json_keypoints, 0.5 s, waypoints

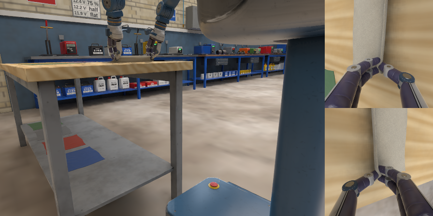R 666 -105 829, 36 13 -92, 93 0 37, 0, tips 0 -8 145, 12 4 147, -12 3 146. L 667 104 831, 37 -16 -92, -93 -1 -37, 0, tips 0 8 145, 12 -4 147, -12 -4 146. Camera -228 575 819, 74 -62 -24, -65 -76 -2
{"right": {"points": [621.9, -120.6, 940.0, 656.2, -104.8, 825.7, 674.8, -104.8, 833.0], "thumb": [0.0, -8.3, 144.9], "index": [11.5, 4.1, 146.7], "middle": [-11.5, 3.4, 146.2]}, "left": {"points": [623.0, 123.5, 940.9, 657.8, 104.4, 827.2, 676.4, 104.5, 834.6], "thumb": [0.0, 7.6, 145.5], "index": [11.5, -4.5, 147.3], "middle": [-11.5, -3.7, 146.4]}}

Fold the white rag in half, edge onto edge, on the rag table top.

{"right": {"points": [622.3, -120.6, 944.8, 643.0, -104.9, 825.1, 688.9, -104.8, 843.2], "thumb": [0.0, -22.8, 145.6], "index": [11.5, 21.8, 146.6], "middle": [-11.5, 22.0, 147.0]}, "left": {"points": [623.0, 123.7, 945.2, 643.7, 104.4, 826.0, 690.4, 104.7, 844.6], "thumb": [0.0, 23.7, 145.9], "index": [11.5, -22.0, 146.9], "middle": [-11.5, -22.3, 146.9]}}
